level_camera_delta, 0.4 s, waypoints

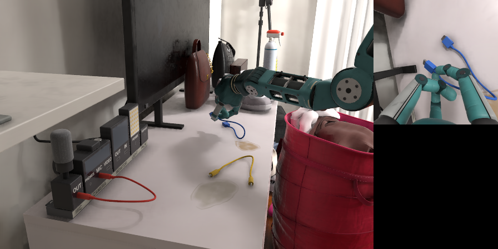R 104 345 1077, -28 82 50, 39 58 -72, 16, tips 0 29 106, 7 4 149, -10 6 150. Base. Camera 405, 0 33 94, 100 0 0

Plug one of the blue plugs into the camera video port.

R389501380496470505486t500500500i488494492m512493492 B500500500
